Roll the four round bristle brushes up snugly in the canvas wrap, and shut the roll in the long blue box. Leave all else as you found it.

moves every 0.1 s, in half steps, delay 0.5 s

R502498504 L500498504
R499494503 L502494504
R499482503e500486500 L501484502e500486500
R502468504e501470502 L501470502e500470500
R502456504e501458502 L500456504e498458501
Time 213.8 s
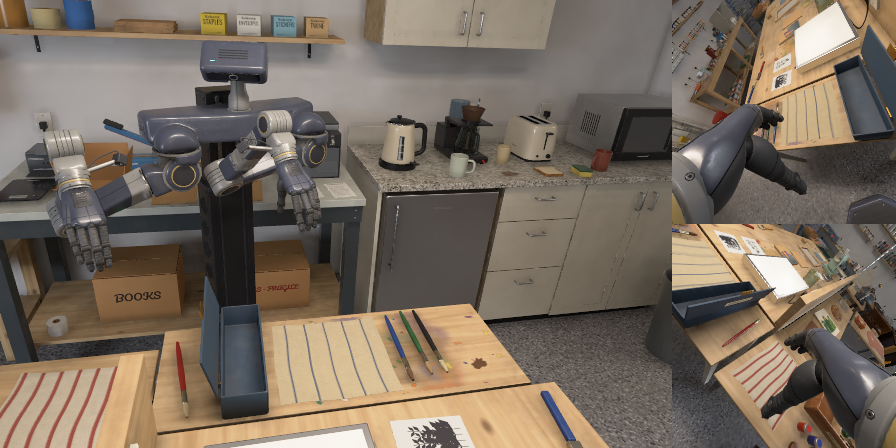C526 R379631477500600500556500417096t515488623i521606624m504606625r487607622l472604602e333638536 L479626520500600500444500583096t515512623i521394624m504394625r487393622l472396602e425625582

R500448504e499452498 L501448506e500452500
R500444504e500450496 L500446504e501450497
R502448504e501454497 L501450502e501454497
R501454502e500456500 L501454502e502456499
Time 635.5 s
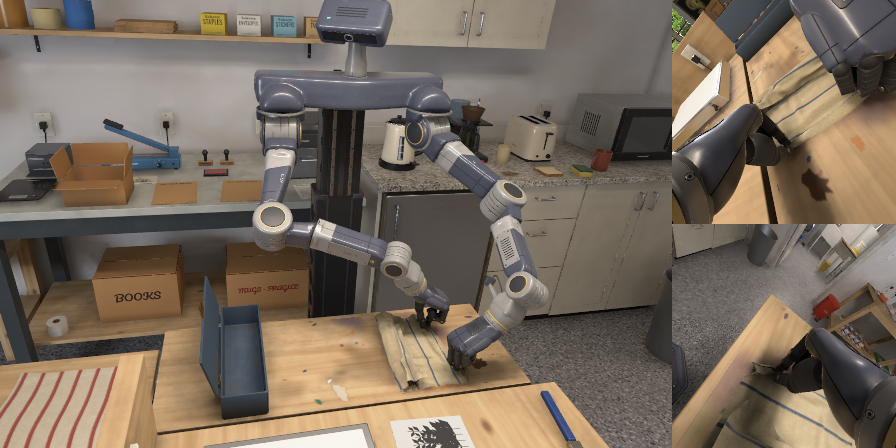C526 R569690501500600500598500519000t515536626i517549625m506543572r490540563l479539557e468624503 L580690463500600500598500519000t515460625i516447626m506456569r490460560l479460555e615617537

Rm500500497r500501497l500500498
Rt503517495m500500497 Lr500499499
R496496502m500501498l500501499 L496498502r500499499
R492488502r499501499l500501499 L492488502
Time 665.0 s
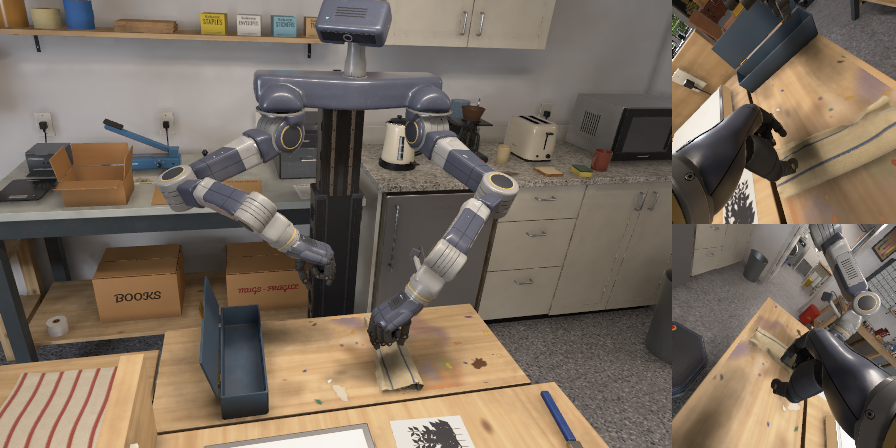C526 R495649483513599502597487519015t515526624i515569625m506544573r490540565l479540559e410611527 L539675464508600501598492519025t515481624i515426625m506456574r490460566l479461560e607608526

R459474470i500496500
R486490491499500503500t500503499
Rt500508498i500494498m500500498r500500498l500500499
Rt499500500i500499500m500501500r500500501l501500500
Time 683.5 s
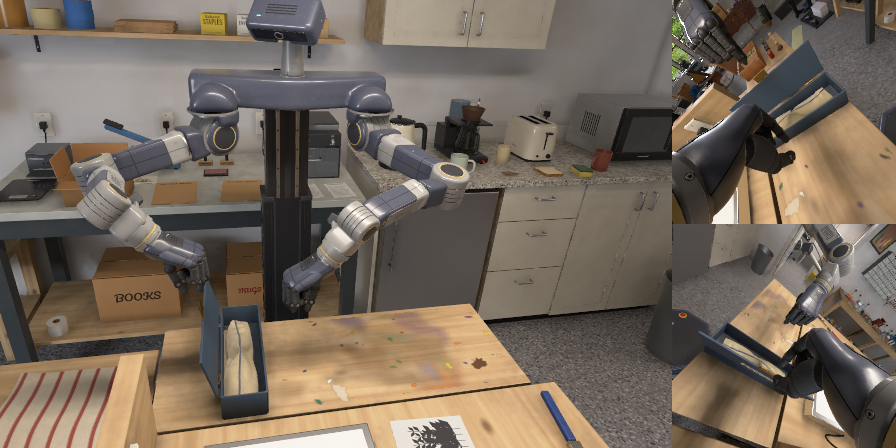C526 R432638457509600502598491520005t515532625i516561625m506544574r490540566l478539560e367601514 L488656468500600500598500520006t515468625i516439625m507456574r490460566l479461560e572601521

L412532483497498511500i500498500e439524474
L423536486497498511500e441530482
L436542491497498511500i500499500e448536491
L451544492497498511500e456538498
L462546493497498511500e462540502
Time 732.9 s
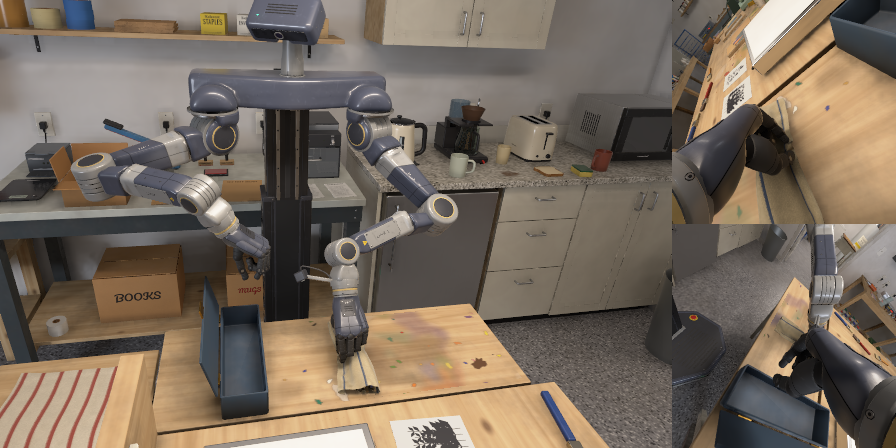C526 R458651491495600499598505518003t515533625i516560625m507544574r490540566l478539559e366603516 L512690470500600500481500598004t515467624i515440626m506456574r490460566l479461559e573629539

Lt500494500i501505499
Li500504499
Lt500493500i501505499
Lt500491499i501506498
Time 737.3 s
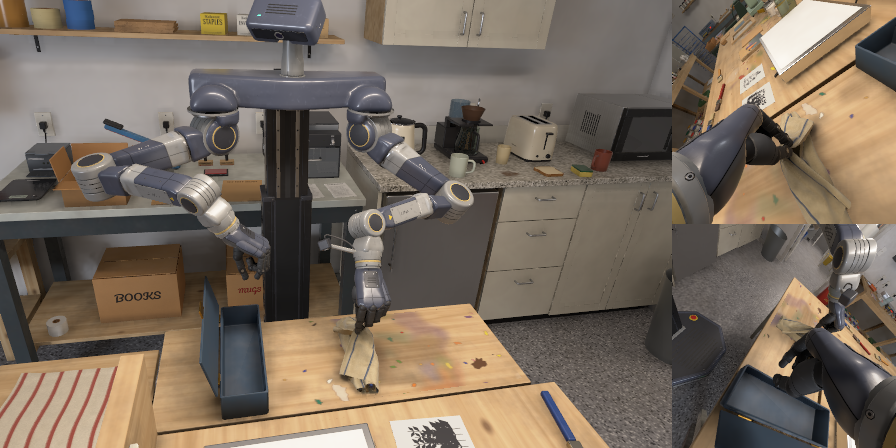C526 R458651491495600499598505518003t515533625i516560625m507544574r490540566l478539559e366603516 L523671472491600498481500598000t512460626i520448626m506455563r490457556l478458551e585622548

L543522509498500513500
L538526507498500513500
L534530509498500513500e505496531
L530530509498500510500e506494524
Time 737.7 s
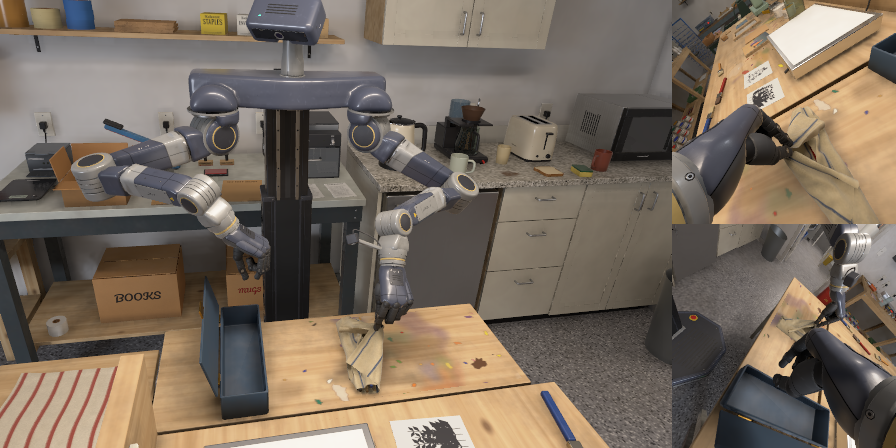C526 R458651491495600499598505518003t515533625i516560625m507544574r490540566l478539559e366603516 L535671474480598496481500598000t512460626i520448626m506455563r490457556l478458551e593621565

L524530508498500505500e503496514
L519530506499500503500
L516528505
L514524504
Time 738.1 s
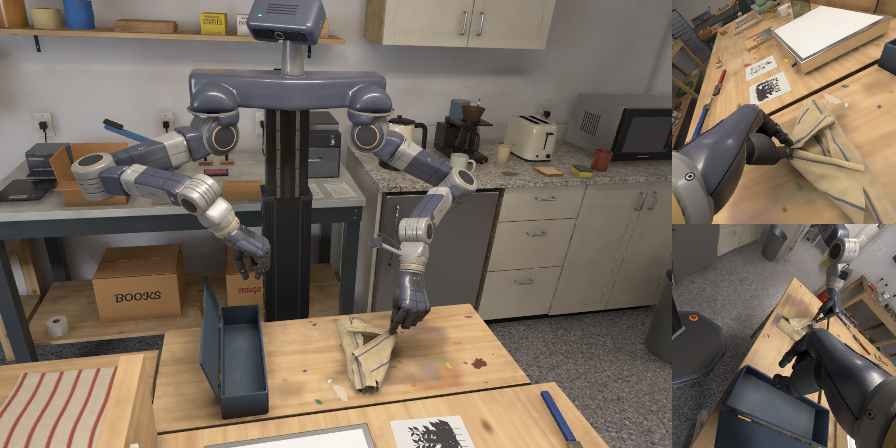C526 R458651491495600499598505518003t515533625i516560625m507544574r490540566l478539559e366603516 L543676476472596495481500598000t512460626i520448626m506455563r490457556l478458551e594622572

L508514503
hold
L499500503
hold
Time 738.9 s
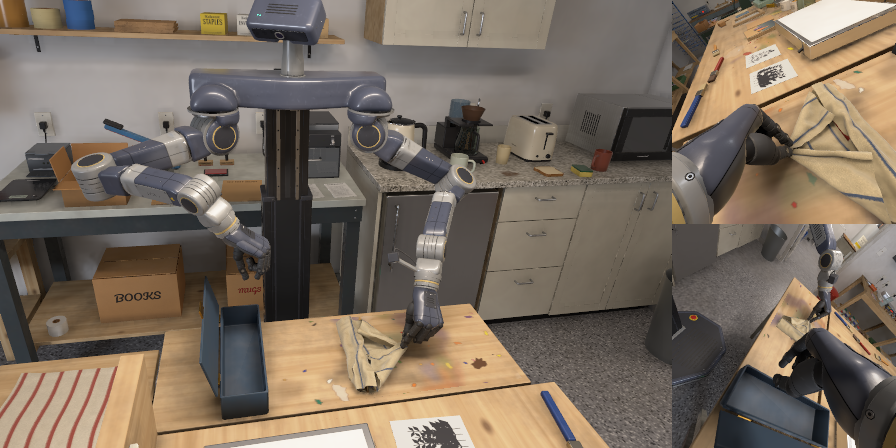C526 R458651491495600499598505518003t515533625i516560625m507544574r490540566l478539559e366603516 L551686477467594494481500598000t512460626i520448626m506455563r490457556l478458551e594621577

L496498502
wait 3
R543510491t500501500i500499500 L501500502
R586522479501500497500t500502500i500498500
R604528475t500505498i500496499m500500499e578514425
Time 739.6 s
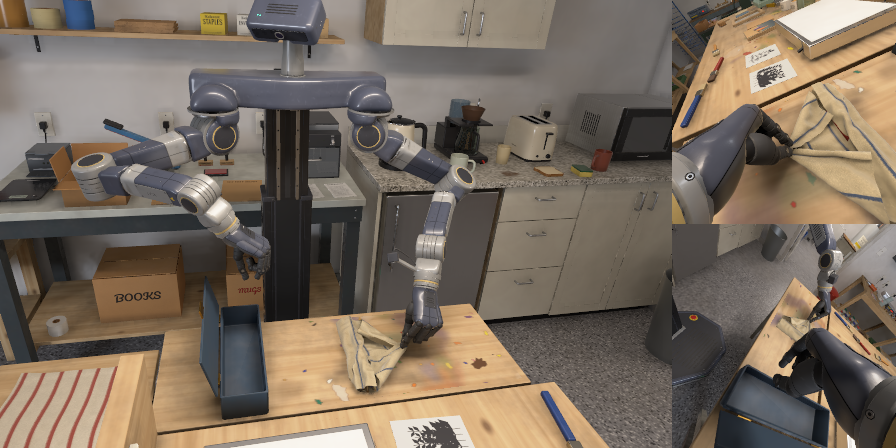C526 R458651491495600499598505518003t515533625i516560625m507544574r490540566l478539559e366603516 L550686477467594494481500598000t512460626i520448626m506455563r490457556l478458551e594622577

R603528473501500497500t500503500i500497500m499500500e582510432
R601526476498500496500t500504499i500497499e585514442
R599526477500500496500t500501501i500499501e589518451
R601526476500500496500t500502499i500498499e592512456
R600526475t500506498i501494498m500500497r500500498l501500498
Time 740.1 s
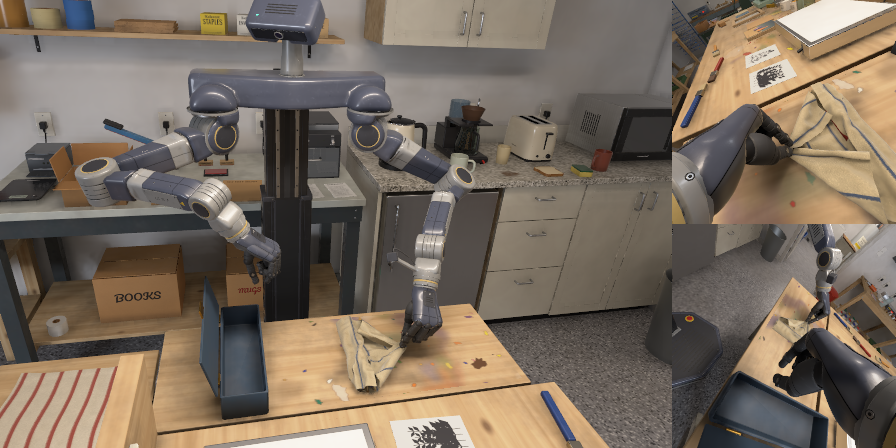C526 R469654488496600500598504519002t515534625i516559625m507544574r490540566l478539559e377605505 L550686477467594494481500598000t512460626i520448626m506455563r490457556l478458551e594622577

R596528476498500496500t500504500i501496500m501500500r500500501l501500501
R591532479t500502501i500499501r500500501
R580536485498500496500i500499501m500500502e579516490
R569536489t500502499i500498499e574514495
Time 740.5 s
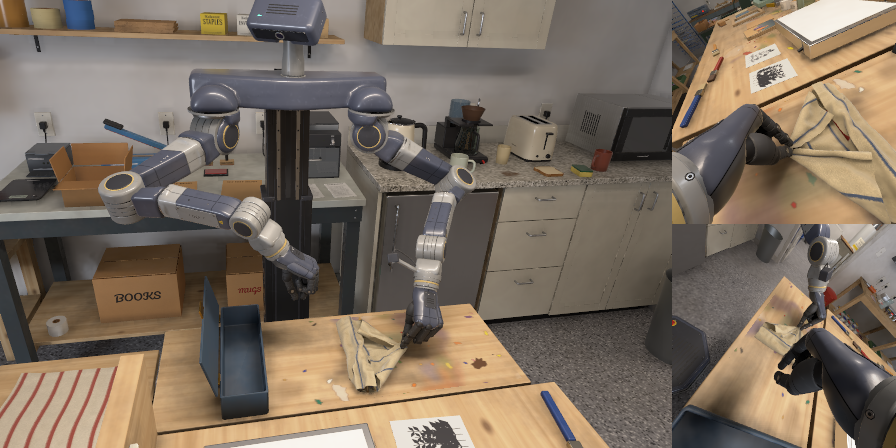C526 R489659482497600500598503519000t515538624i516556625m506544574r490540566l478539559e391607496 L551686477467594494481500598000t512460626i520448626m506455563r490457556l478458551e594622577

R559538492t501507498i501493498m500500499r500500498l500500499e568516500
R555538493499502498500t501511496i502489496m500500497r500500497l500500497e562516506
R551538494t501504499i501495499e560514507
R547536495t500504499m500500497r500500497l501500497
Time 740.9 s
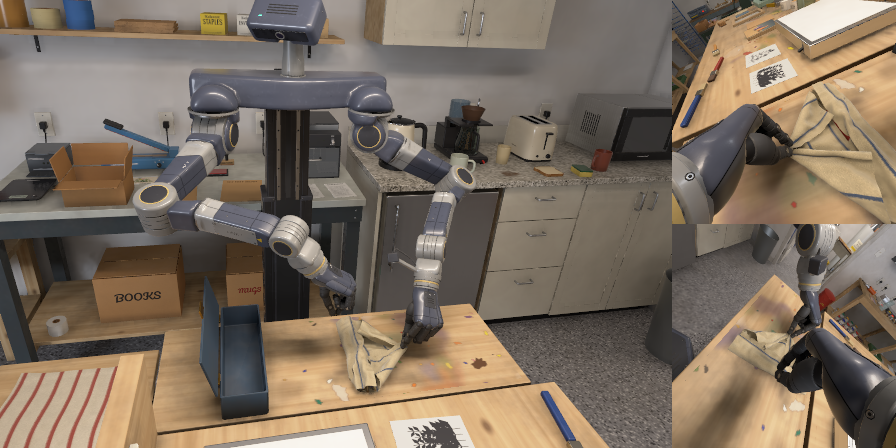C526 R510666477498600500598502519000t515540624i517554626m507544574r490540566l479539559e411610489 L551686477467594494481500598000t512460626i520448626m506455563r490457556l478458551e594622577

R529522499499500498500m500500497r500500497l500500498
Rm500500497l500501498
Rr500501498
hold
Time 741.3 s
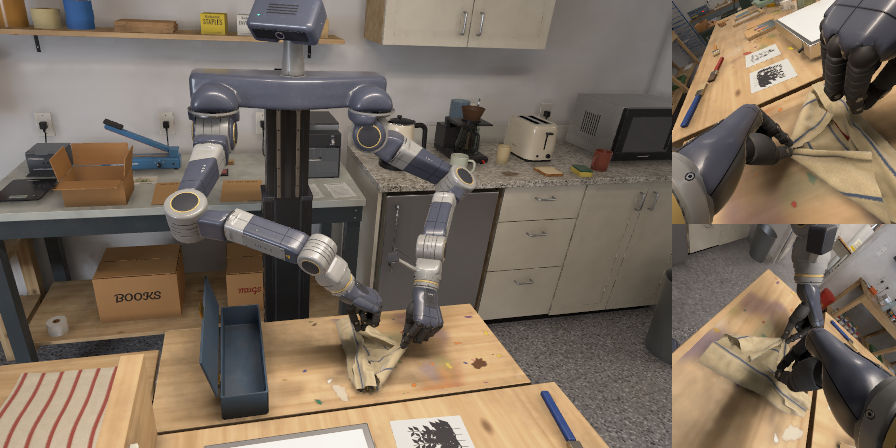C526 R524674474499600500598501519000t515542624i517552625m506544573r490540565l479539559e426613489 L551686477467594494481500598000t512460626i520448626m506455563r490457556l478458551e594622577

hold
hold
R498498501t500504498
hold
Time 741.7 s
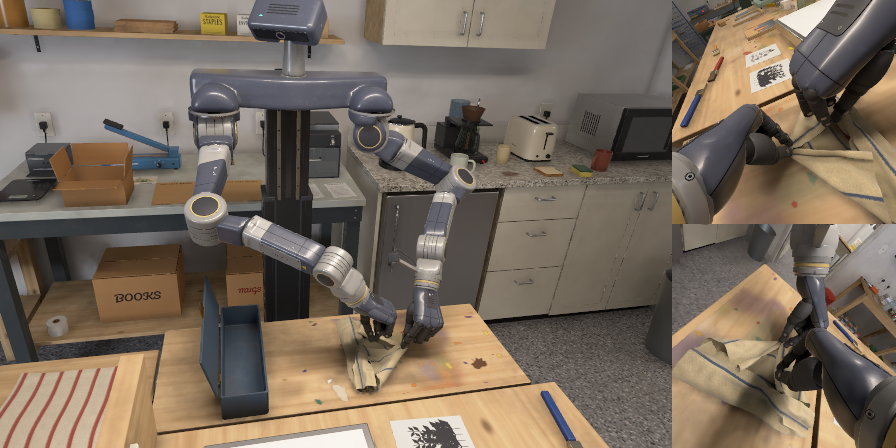C526 R531680473499600500598500519000t515541625i517552626m506544569r490540561l479540555e434615490 L551686477467594494481500598000t512460626i520448626m506455563r490457556l478458551e594622577

Ri500496498
R496498502i500497499
hold
Ri501497499
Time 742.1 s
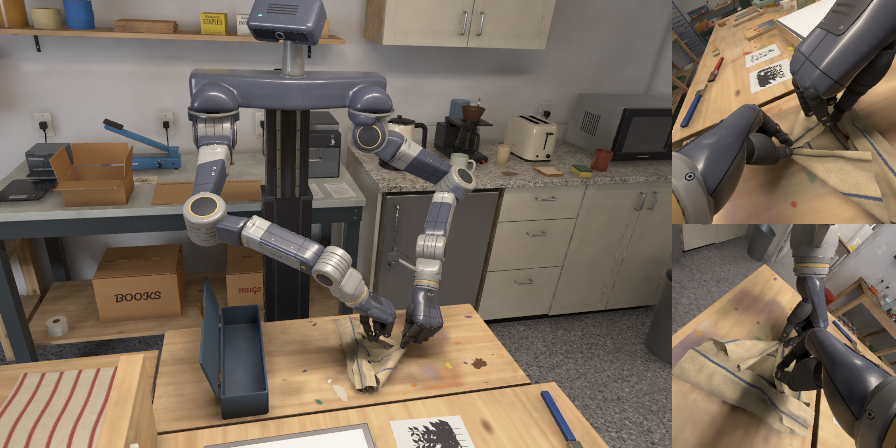C526 R531680473500600500598500519000t515541624i517552626m506544569r490541560l479540555e434615490 L551686477467594494481500598000t512460626i520448626m506455563r490457556l478458551e594622577

R496506502
R494520501
R494528501
R492530502
R491526500
R490520498t500503499
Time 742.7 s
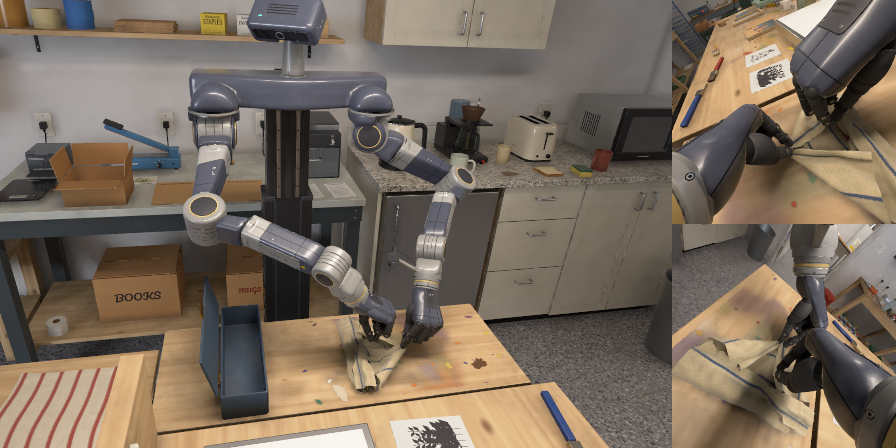C526 R531680473500600500598500519000t515541624i517552626m506544569r490541560l479540555e434615490 L551686477467594494481500598000t512460626i520448626m506455563r490457556l478458551e594622577

R490514498
R489512501t501505498i501495498
R488508502t501510497i501490497m500500499l500500499
R487504500t501511496i501489496m500500497r499501498l500501498
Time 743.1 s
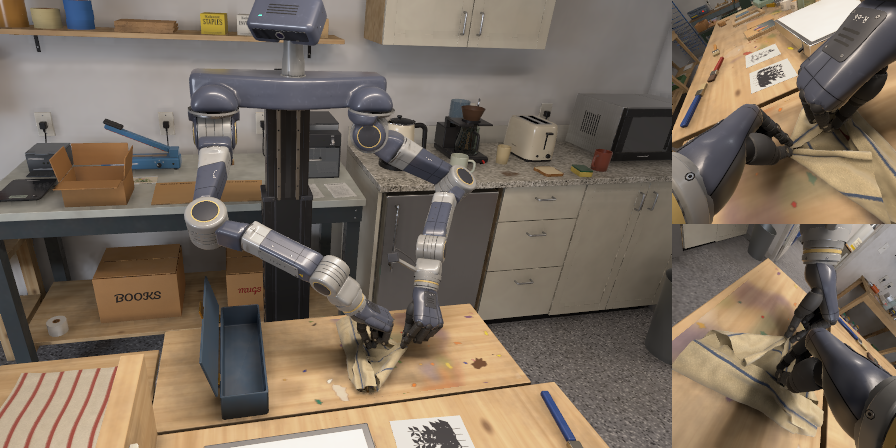C526 R530686473500600500598500519000t515541624i517552625m506544569r490541560l479540555e434618492 L551686477467594494481500598000t512460626i520448626m506455563r490457556l478458551e594622577

R487500498r500500497
R486500499i502488496m500500497r500501497l500501498
Rt502511497m500501497l500501498
R494500501t502510497i502488495r500501498
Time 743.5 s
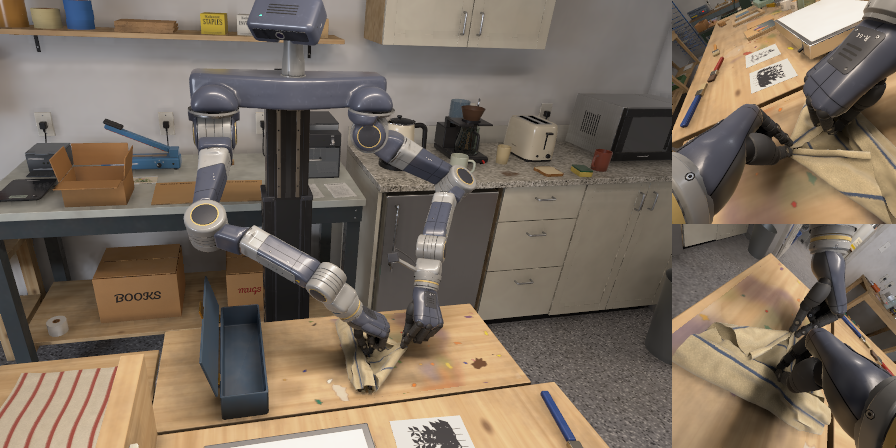C526 R528689473500600500598500519000t515542624i517552625m506544568r490541560l479540555e433620493 L551686477467594494481500598000t512460626i520448626m506455563r490457556l478458551e594622577

Rr499501498
Rt502511496i502487495
Rm500500499
R502494504e504490495 L496498502500500504500
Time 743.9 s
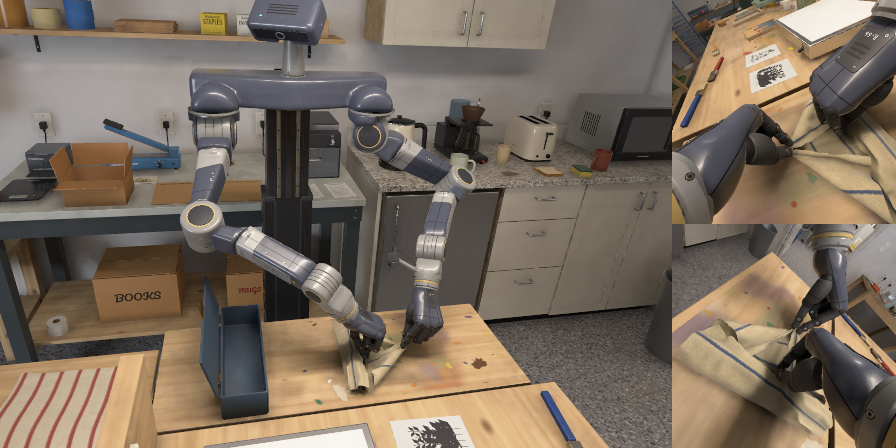C526 R526689472500600500598500519000t514543623i516552626m506544565r490542557l478541552e431621493 L551686477467594494481500598000t512460625i520449626m506455563r490457556l478458551e594622577

R510484506 L496498502498500510500
R514472509500504500500 L499498503496500514500
R511460508502510499500 L501498502497500515500
R505460502503518496500t502510497i502489496m500500501r500500501 L501498502497500515500
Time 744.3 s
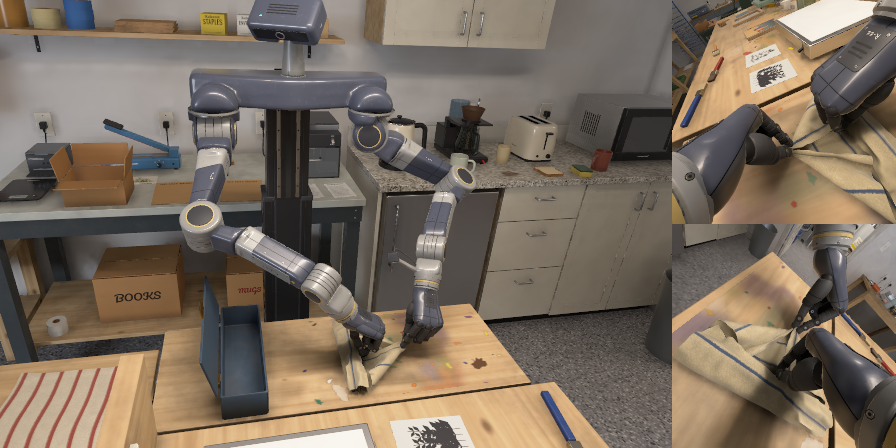C526 R526690472500600500598500519000t514543624i516552626m506545563r490543556l478542551e431621493 L551686477467594494481500598000t511460625i520449626m506455563r490457556l478458551e594622577

R501474497503530494500t502503499i501495498m500499505r500499504l500500501 L499500503497500515500
R500486496504536495500t501494500i499504499m500498508r501498508l501499504 L498498501497500511500e505490497
R501490497504538495500t501492500i499507500m500500506r500499506l501498505
R500492496504540495500t501492500i499508500m500500504e487484493
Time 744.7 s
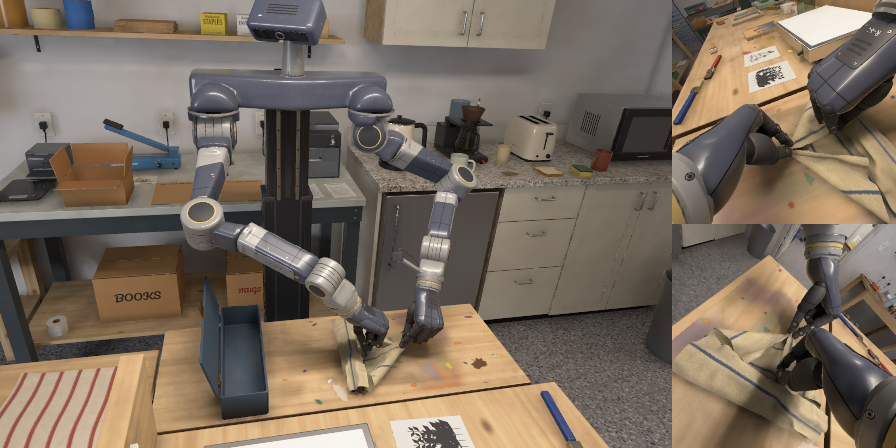C526 R528684473500600500599500515000t514543624i516552626m506545562r489543556l478542551e431618491 L550686477458590492481500598000t511460625i520449626m506455563r490457556l478458551e595620578

R499494498504540495500t500493500i499507500m500500502r500500502
R498494496504540495500t500494500i499507500m500500502r500500502l500500502
R498496496503542494500m500500502r500500502
R501496497503542494500t500495500i499506500m500500502r500500502l500500502
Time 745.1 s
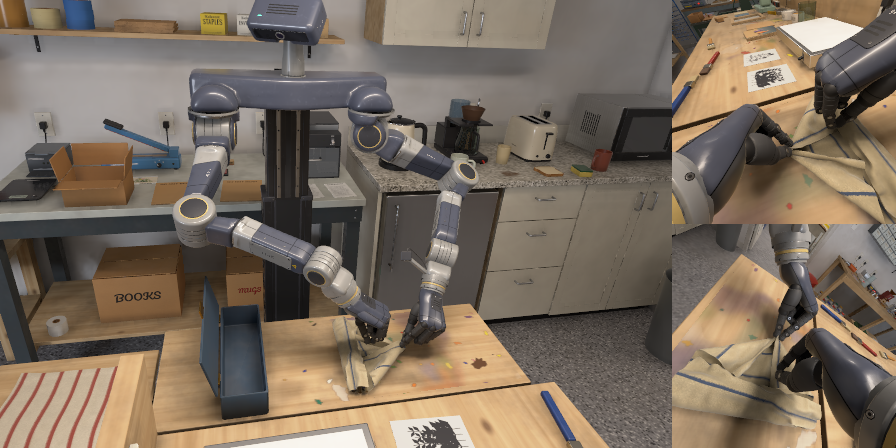C526 R529680472504600503599497490000t515538624i516555625m506543569r490541562l479541555e427616490 L550686477451587490482500598000t511460625i520449626m506455563r490457556l478458551e596618578

R501496497504542495500m500500502r500499501
R499496498504542495500t500495500i500505500
R499496498504542495500l500499501
R498496496504542495500t500495500i500505500e511524512
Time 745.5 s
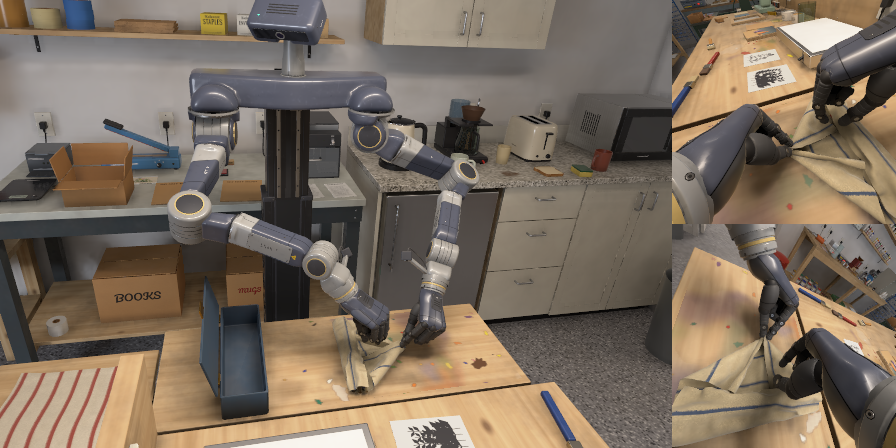C526 R529679471507600504593494464007t515531624i515562625m506544572r490541564l478540557e425614489 L550686477451587491482500598000t511460625i520449626m506455563r490457556l478458551e596618578

R500496496504542495500i500503500
R499496498503532496500
R498498501501516497500l501500500
hold
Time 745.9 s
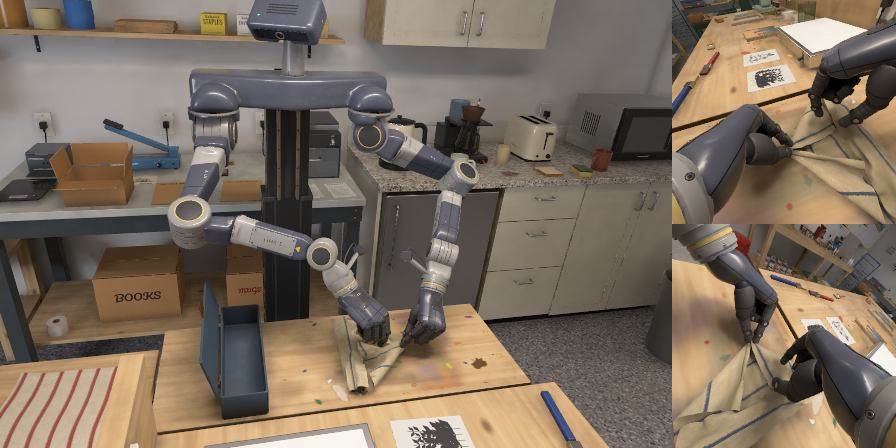C526 R530679470513599504575493434015t515526624i515568625m506544574r490540566l478540559e425620492 L550686477451587491482500598000t511460625i520449626m506455563r490457556l478458551e596618578

hold
hold
hold
R505506509494508492500
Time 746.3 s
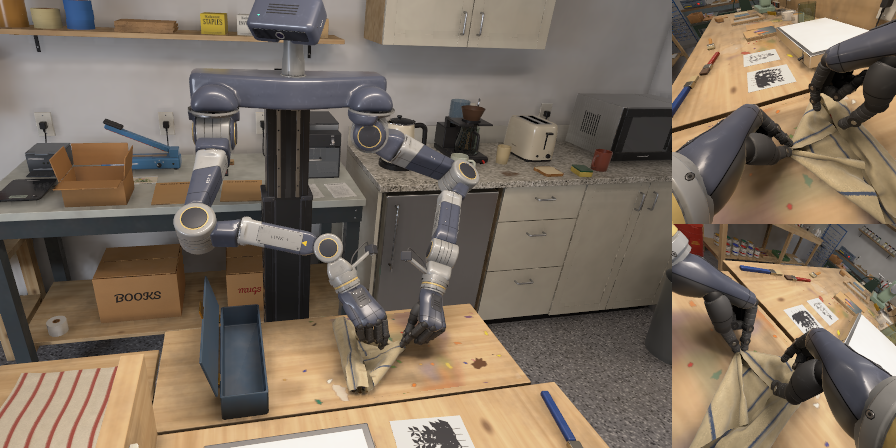C526 R530678469517599503558493419020t515523624i515571625m506544574r490540566l478539559e427623494 L550686477451587491482500598000t511460625i520449626m506455563r490457556l478458551e596618578

R513512516487518484500
R517516520484524479500e510546531
R516518518484522479500
R510522515490514485500
R505526509494508492500
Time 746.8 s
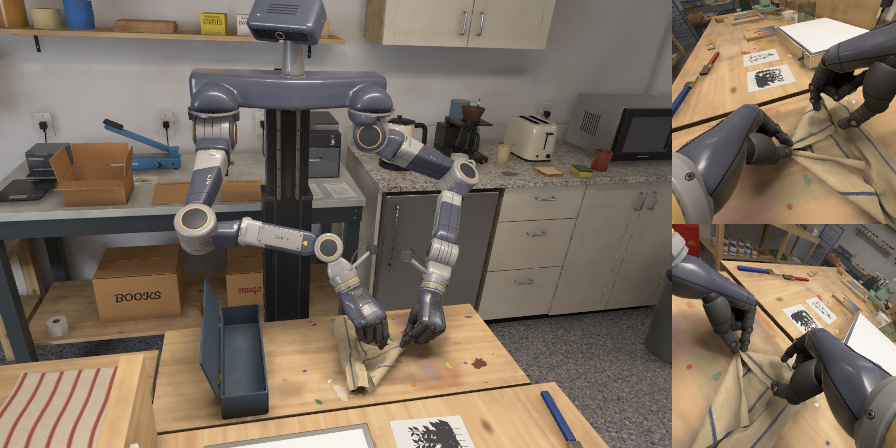C526 R530678469518598502557492418020t515523624i515571625m506544574r490540566l479539559e427623494 L550686477451587491482500598000t511460625i520449626m506455563r490457556l478458551e596618578

R499528503
R499528503
R499516498t500504500i500496500
R502504495t501502500i500498500
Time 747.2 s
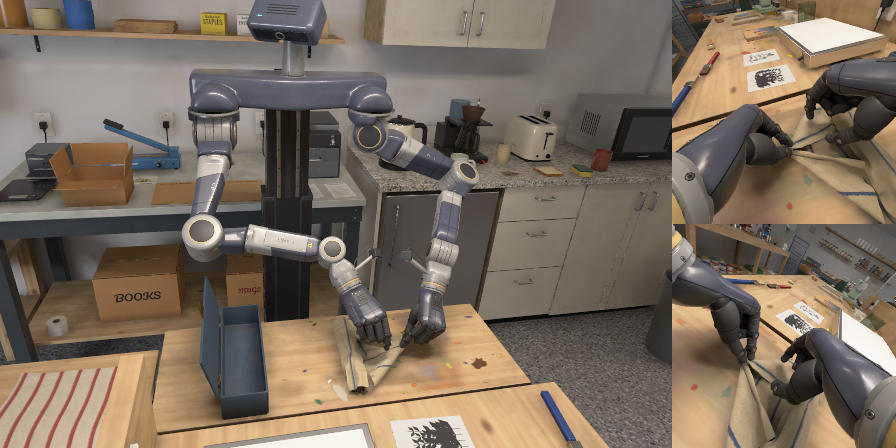C526 R535683473531594488540475412020t515522624i515571625m506544574r490540566l479539559e429634502 L550686477451587491482500598000t511460625i520449626m506455563r490457556l478458551e596618578

R503498492t500503500i500497500
R502498495t501507499i501493499m500500498r500500498l500500498
R499500498t501511498i501489498m500500497r500500497
R496500502t501510498m500500497l501500497
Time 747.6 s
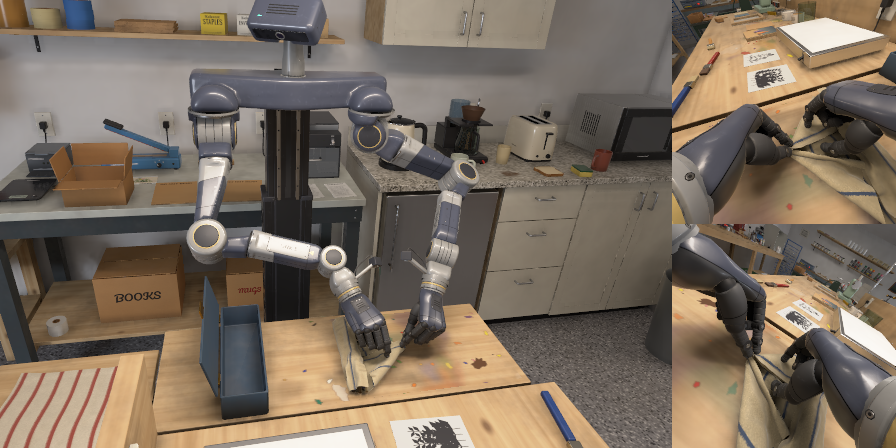C526 R536688473532594486539473412019t515523624i515571625m506544574r490540566l479539559e430637504 L550686477451587491482500598000t511460625i520449626m506455563r490457556l478458551e596618578

R496500505t500508498i500493498m500500497r500500497
R496500505t500505499i500495499m500500497r500500497l501501497
R496502505t500504499m500500497
Rt500503500i500497500m500500497r500500497l500500498
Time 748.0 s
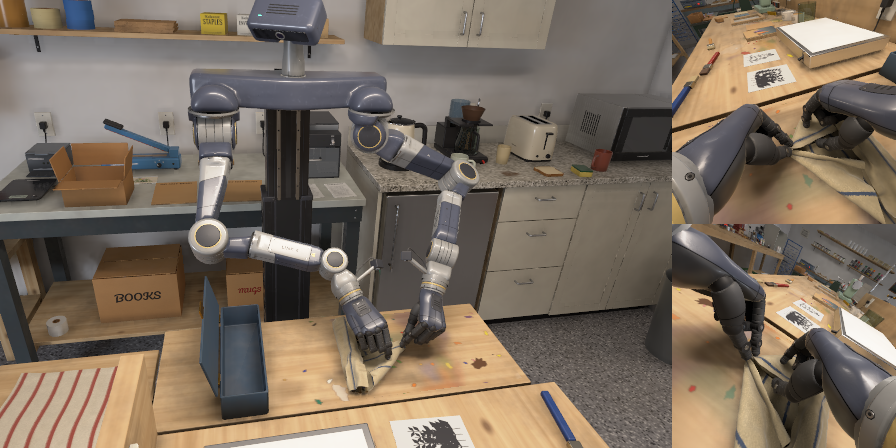C526 R536689471532594486539473412011t515528624i516565625m507544573r490540565l479539558e431637504 L550686477451587491482500598000t511460625i520449626m506455563r490457556l478458551e596618578

R497500504t500503500i500497500m500500497r500501497l500500498
R498500505t500503500i500497499m500500497l500500498
R497500506t500504500i501496499m500500497r500501498l500501498
R496500505t500504499r500501498
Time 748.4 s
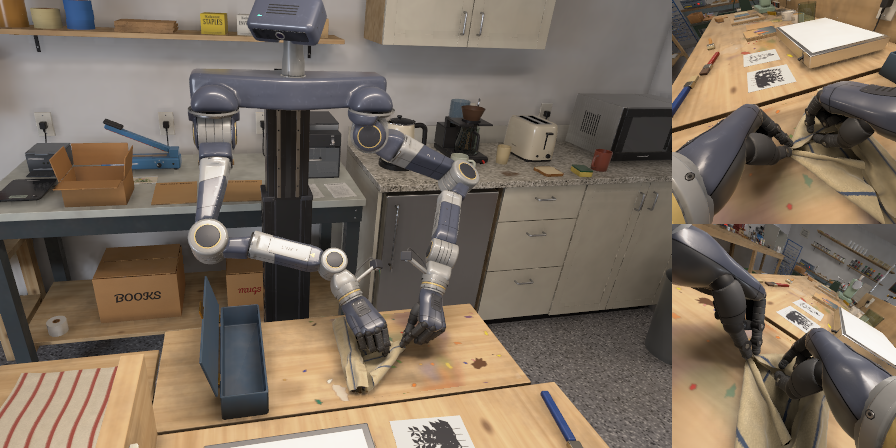C526 R536689472532594486539473412000t516538622i516556623m507544569r490540561l479540555e431637504 L550686477451587491482500598000t511460625i520449626m506455563r490457556l478458551e596618578

Rt500504499i501496499m500501498l500501499
Rt500505499i501495499r500501499l500501499
Rr499501499
Ri500494498
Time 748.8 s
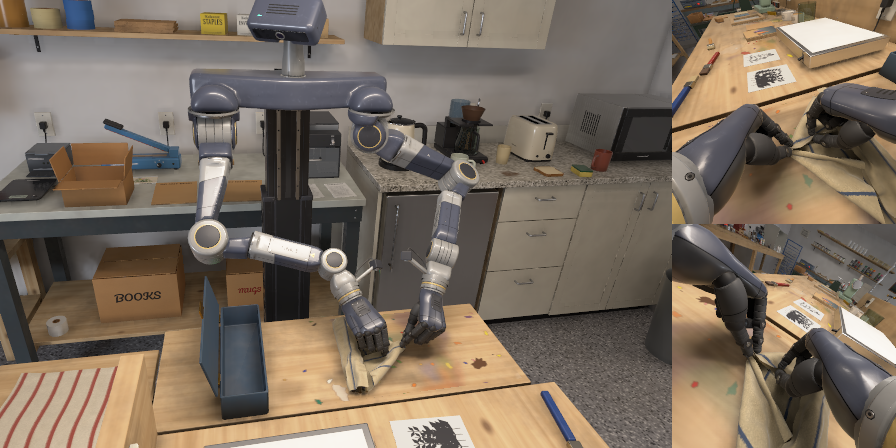C526 R536689472532594486539473412000t516540622i517554623m507544565r490541558l479540553e430637505 L550686477451587491482500598000t511460625i520449626m506455563r490457556l478458551e596618578

Rt500506498i500493498r499501499
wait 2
Rt500507498
Rr500501500
Ri501493498
Ri501492497 Lt504485496i499513495m500500501r500500501l500500501
Rt501508497 L499500503t504493497i498506497m500501505r500501502l500500503
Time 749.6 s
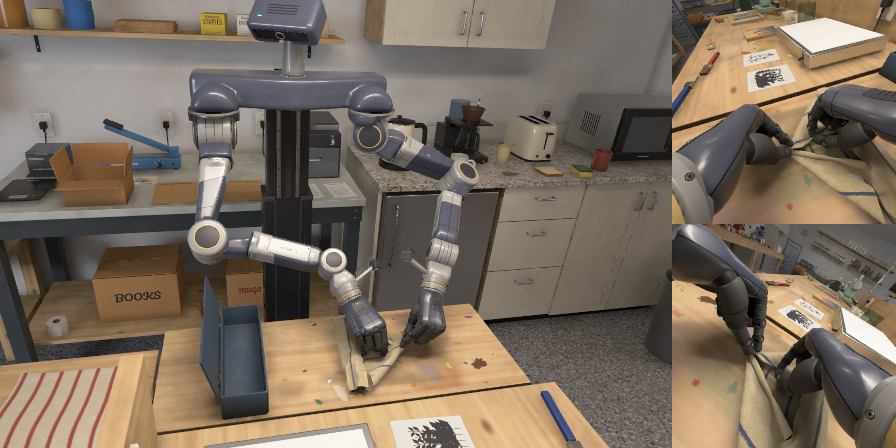C526 R536689473532594486539473412000t516540623i516554624m507545563r490543556l478541551e430637505 L550686477451587491482500598000t511460625i520449626m506455563r490457556l478458551e596618578

Lt504501499i497497500m500501509r500502505l500501505
L499498503t505509499i497486501m500499508r500502509l501502504
Lt506508499i497482501m500500506r500502507l500501503
L499498503t503508499i497485499m500500504
Lt501503500i500497499r500500502l500500502
L498498501i500503499
L501486502t499502500i500501500
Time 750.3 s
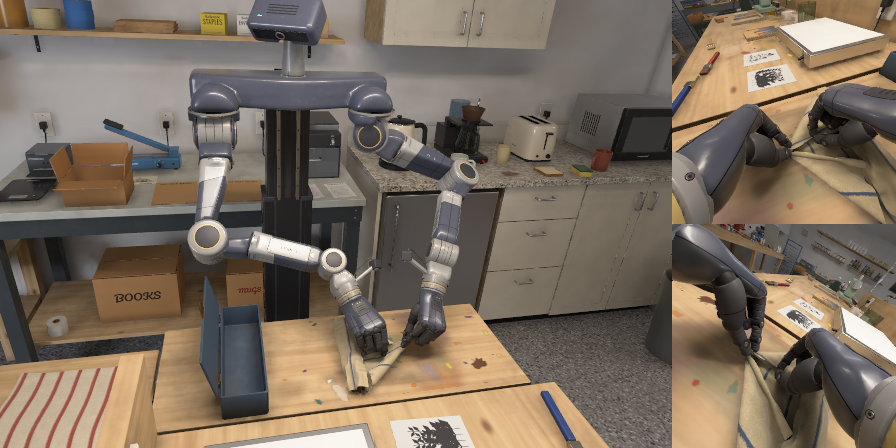C526 R536689473532594486539473412000t516540623i516554624m507545563r490543556l478541551e430637505 L551686477451587491482500598000t511463625i517450625m506456569r490459559l478459554e596618578

L506466503l501500501
L507456512498506496500t500504500i500496500
L499458523496518488500t500503500
R500492500501494502500 L490470532493528483500t500503500i500497500l500501501
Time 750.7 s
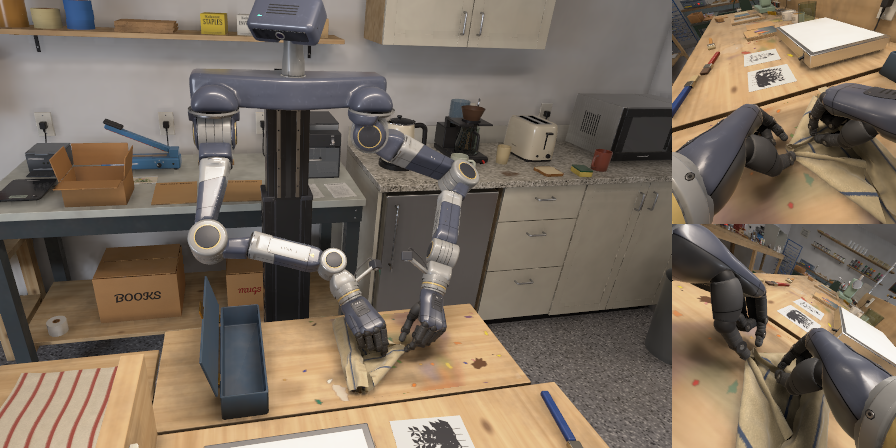C526 R536689473532594486539473412000t516540623i516554624m507545563r490543556l478541551e430637505 L551686477451587491482500598010t516470624i515435626m506456574r490460565l478460557e596618578

R502482495503484505500e498470474 L484484538492532481500e509474513
R505476488502474508500e497456463 L480492540492534480500t500502500i500498500e507480512
R506476486502470508500e497450461 L479494538492534480500l500500501e505486513
R509476486502468508500 L479496538492534481500t500502500i500498500e503488510
